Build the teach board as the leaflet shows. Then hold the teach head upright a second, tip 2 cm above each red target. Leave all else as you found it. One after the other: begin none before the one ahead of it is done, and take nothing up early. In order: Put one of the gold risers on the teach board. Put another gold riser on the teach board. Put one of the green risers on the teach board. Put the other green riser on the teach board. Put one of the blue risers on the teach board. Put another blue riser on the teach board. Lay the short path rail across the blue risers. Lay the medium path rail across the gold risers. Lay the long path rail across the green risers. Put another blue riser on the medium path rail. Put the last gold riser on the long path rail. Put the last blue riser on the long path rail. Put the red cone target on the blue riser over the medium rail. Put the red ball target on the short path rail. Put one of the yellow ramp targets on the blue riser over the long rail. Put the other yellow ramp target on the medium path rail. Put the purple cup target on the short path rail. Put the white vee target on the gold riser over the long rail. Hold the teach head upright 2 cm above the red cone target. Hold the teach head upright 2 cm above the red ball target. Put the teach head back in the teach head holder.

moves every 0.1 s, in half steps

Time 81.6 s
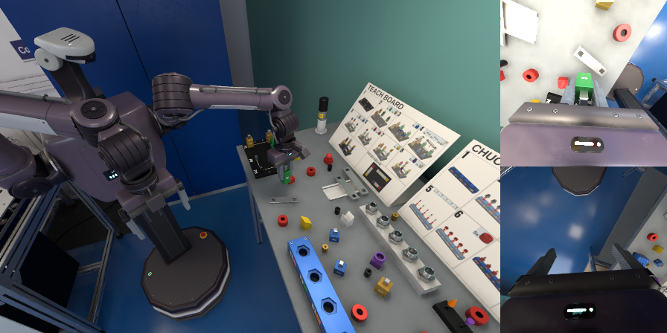C541 R434621337500600500577500564110e352536349 L514657407499600500412499452027e445563387

L500498593502518499500
L501498592500518500500e536502521
L503500593500518500500
L504500595502518499500
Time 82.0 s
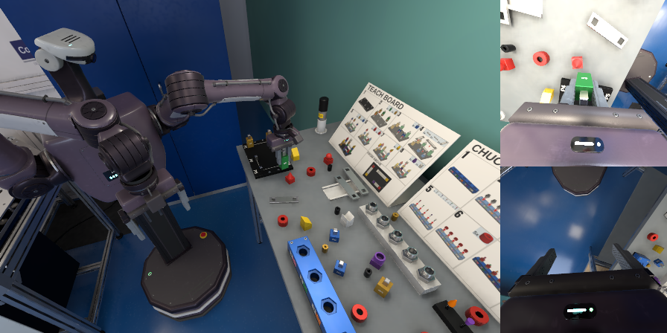C541 R434621337500600500577500564110e352536349 L515657427499600500407500464027e452564391

L506500591503520500500
L505504584501518502500
L503516560500512500500
L499528536502506499500
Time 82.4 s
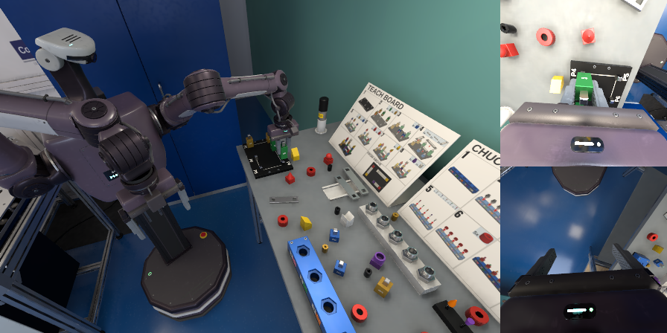C541 R434621337500600500577500564110e352536349 L517660443499600501403499475027e462567397

L496526515502504499500
L494516502
L494506499
L496500501
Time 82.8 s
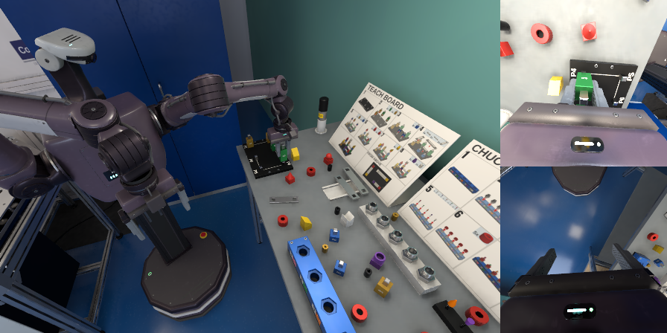C541 R434621336500600500577500564110e352536349 L516664444499600501403500476027e464570397

hold
hold
hold
L497502500
L497506502500498500500
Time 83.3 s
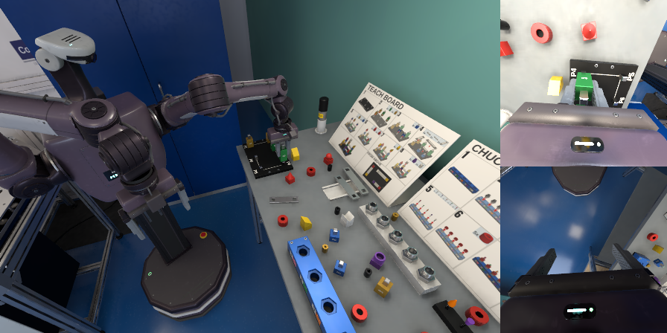C541 R434621337500600500577500564110e352536349 L516665444499600501403500476027e464570397

L497508502
L497508500e505500504
L497508500
L497506500
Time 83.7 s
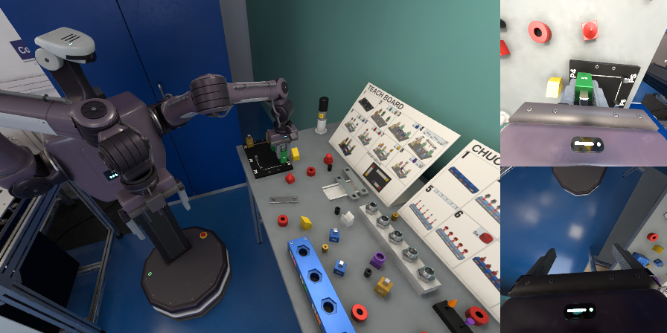C541 R434621337500600500577500564110e352536348 L516667444499600501403499475027e465570397

L497506500
L497506500
L496506501
L496506501
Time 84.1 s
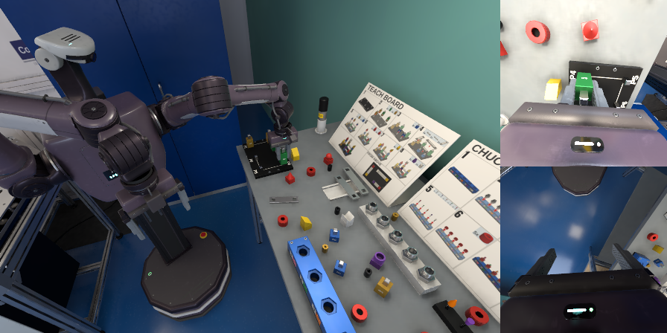C541 R434621337500600500577500564110e352536348 L516669444499600501403499476027e465571397

L496506501
L497506502
L497506502
L497506502
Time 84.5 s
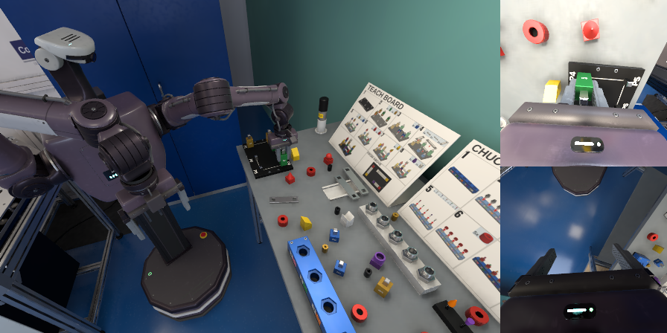C541 R434621337500600500577500564110e352536348 L516671444499600501403499476027e466572397

L497506502
L497506502
L497506502
L496508501
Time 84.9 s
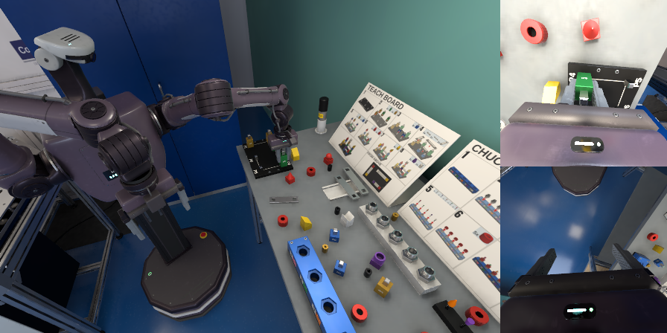C541 R433621337500600500577500564110e352536348 L516672444500600501403500476027e467573397

L496510501
L498498501
hold
L497498502
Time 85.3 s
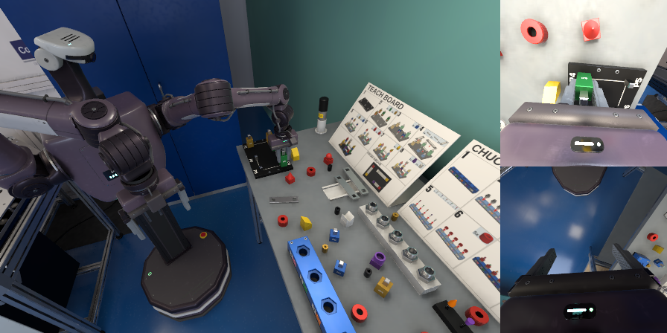C541 R434621337500600500577500564110e352536349 L516672444499600501403499476027e467573397

hold
hold
hold
L495500504500500500518
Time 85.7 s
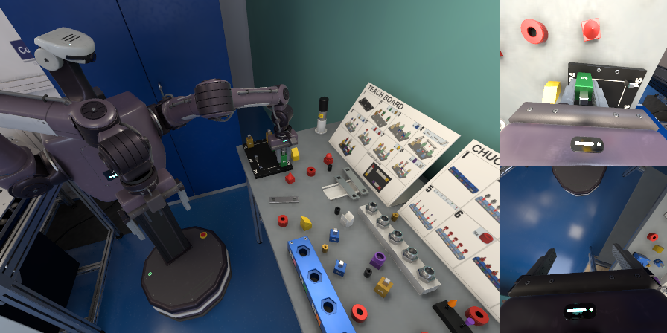C541 R434621337500600500577500564110e352536348 L516672444499600501403500476027e467573397

hold
hold
hold
L496498501
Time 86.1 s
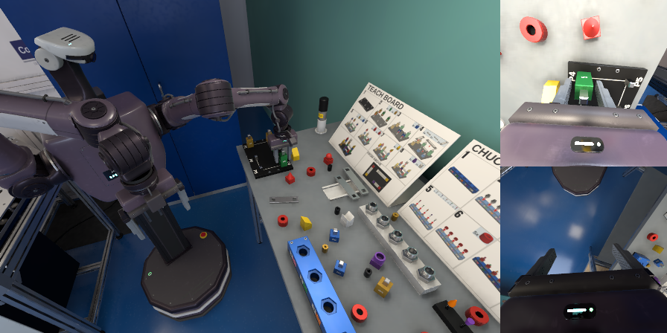C541 R434621337500600500577500564110e352536348 L516673445499600501403500475045e467573397

hold
hold
hold
hold
hold
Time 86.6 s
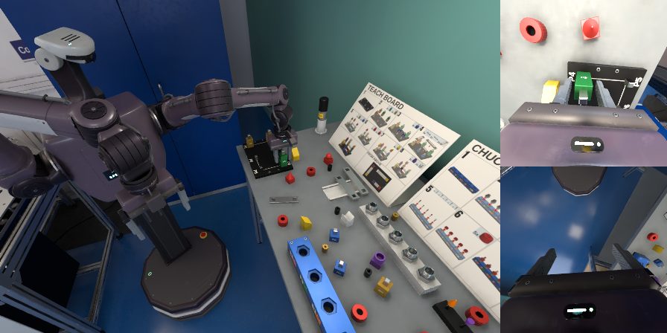C541 R434621337500600500577500564110e352536348 L516672445499600501403500476045e467573397

R496492501e507496500 L498492501e502496499
R496480501e507482500 L497480500e502484499
R497464500e507468500 L497464500e500468500
R496454501e506460501 L496452501e498458501
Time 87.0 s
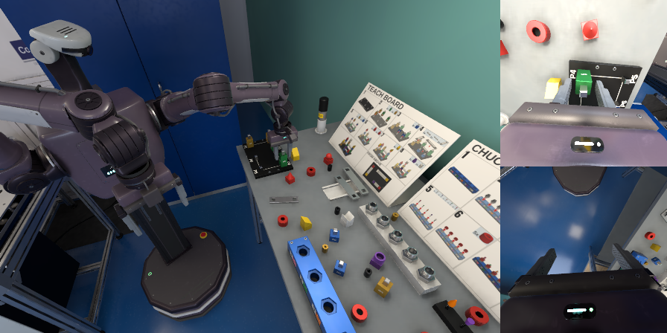C541 R434615336500600500577500564110e352532349 L516667445499600501403500476045e466569397

R496448501e505458504 L496446501e497454500
R496450501e505460504 L497450500e500458500
R497456500e506462501 L498458501e500462500
R497462500e507464500 L498462501e503462500
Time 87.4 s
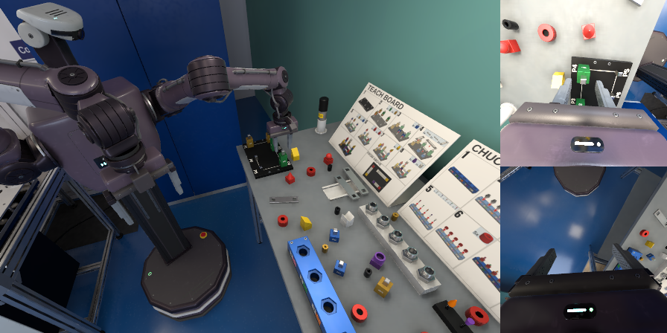C541 R434605337500600500577500564110e351522349 L516656445499600501403500476045e466559397

R497462500e507462500 L497460500e500462500
R496464501e508462497 L497462500e502464499
R496472501e510466493 L496472501e504470499
hold
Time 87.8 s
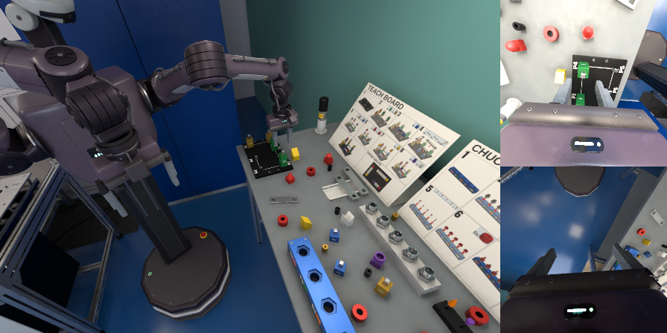C541 R433598337500600500577500564110e352514349 L516650445499600501403500476045e466551397

hold
hold
hold
hold
hold
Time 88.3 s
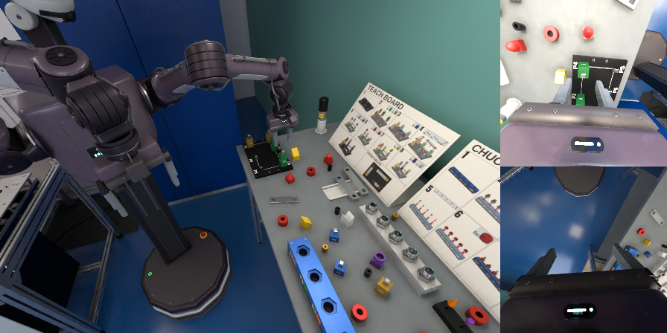C541 R434599336500600500577500564110e352513348 L516650445499600501403499476045e467551397

B503500505
B507500514
B512500524
B516501532
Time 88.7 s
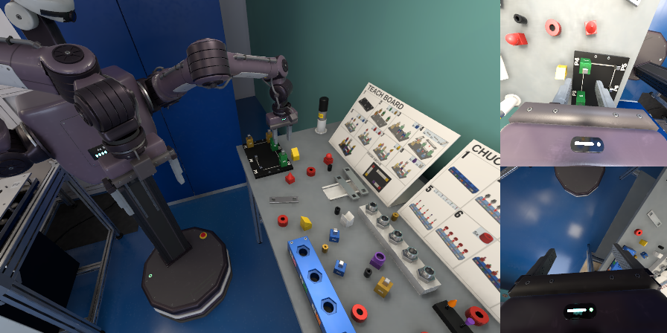C541 R438598337500600500574500567110e357514346 L517650449499600501404500472045e469551399

B521502540
B525502548
B528502556
B531502562
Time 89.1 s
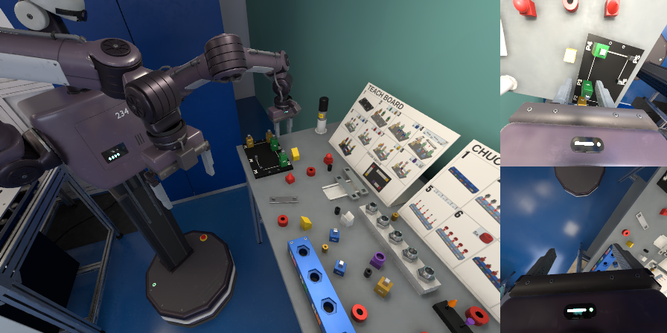C541 R458599342500600500564500577110e376514339 L519650463499600501409499458045e479551408

B534502567
B536503571
B538504575
B539504578
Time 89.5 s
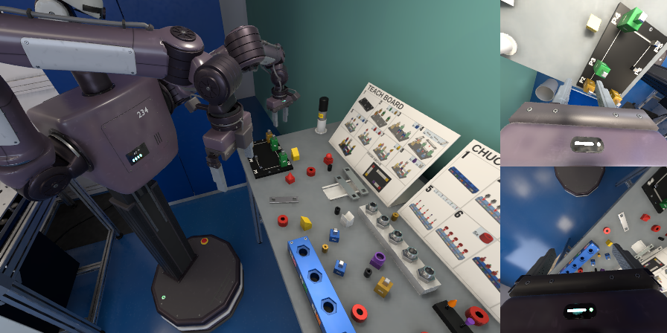C541 R484598353500600500546500589110e405514333 L518650485499600501420500439045e491551422

B540504580
B540504580
B540504579
B539504577
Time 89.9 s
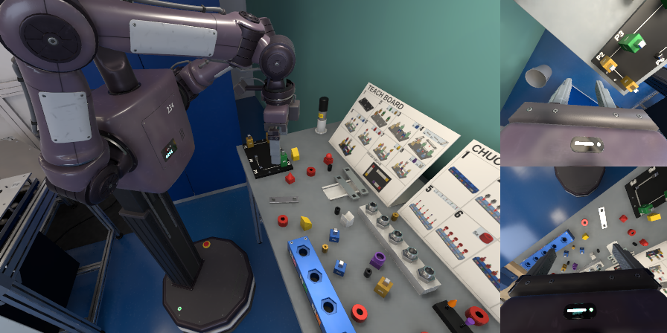C541 R511599374500600500523500597110e438513334 L511650510499600500438499422045e500551442

B537503575
B535503571
B533503566
B530502560
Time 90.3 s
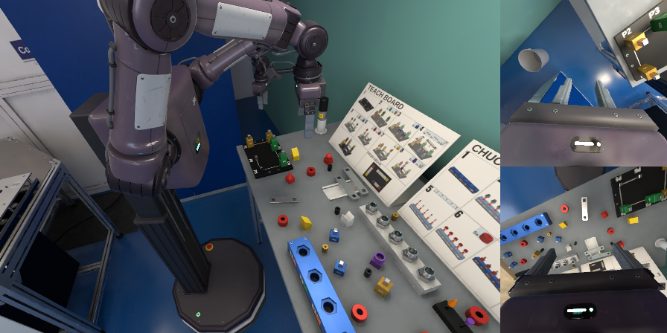C541 R529598397500600500501500600110e467513342 L499650529499600500456499410045e504551461

R496498498 B527502554
B524502546
B520501538
B515500530
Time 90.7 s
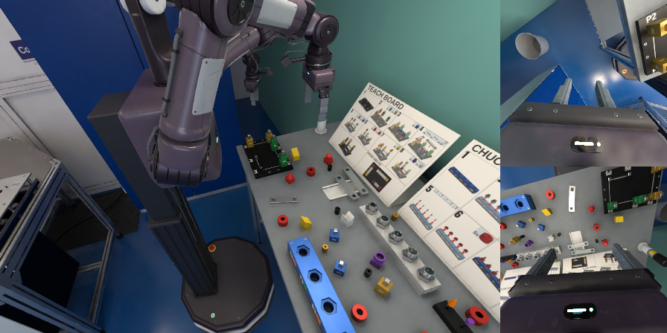C541 R538598413500600500487500599110e485513350 L491650540499600500469499405045e504551474

B510500521
B506500512
hold
hold
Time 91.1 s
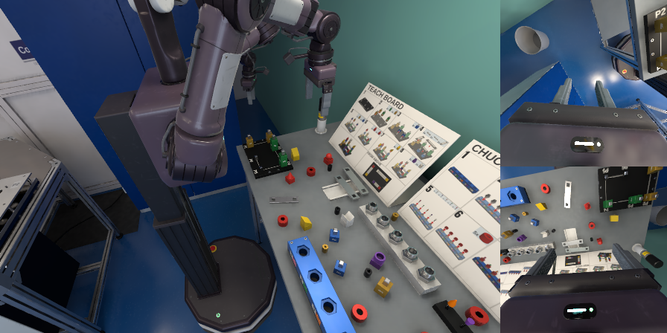C541 R541598419500600500482500598110e490513353 L486650544499600500474499403045e504551477

hold
L499498498
hold
hold
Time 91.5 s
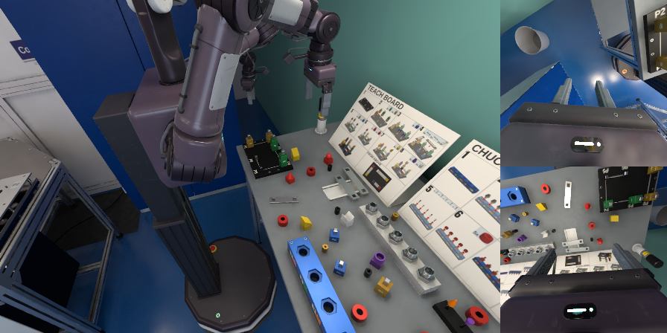C541 R541598419500600500482500598110e490513353 L486650544499600500474500403045e504551477

hold
hold
R500502490500506500500
R505508484500512500493
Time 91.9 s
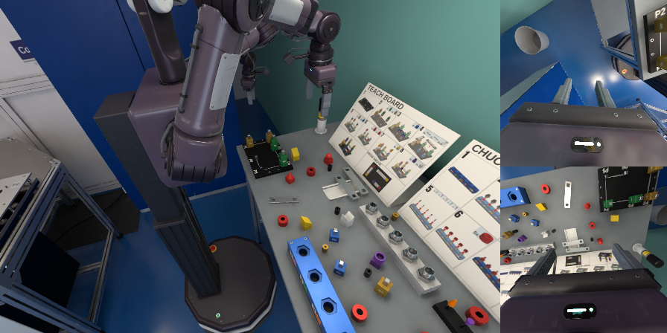C541 R541598419500600500482500598110e491514353 L486650544499600500474499403045e504551477

R511514474500522500500
R514518465500532500488
R514520462502534499500
R514520459502534499484
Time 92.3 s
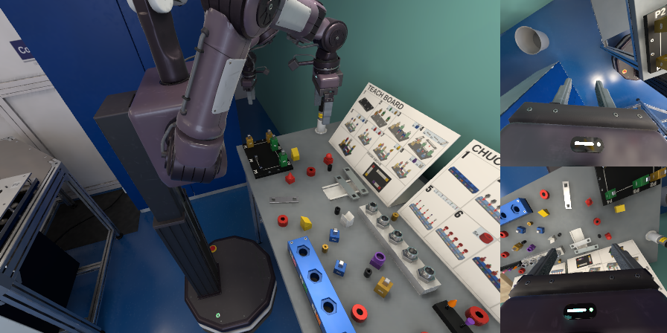C541 R544603412500600500505500600099e494515349 L487650544499600500474499403045e504551477

R514520459500536500500
R514520459500536500495
R514522462500534500500
R514520462500534500495e526516478
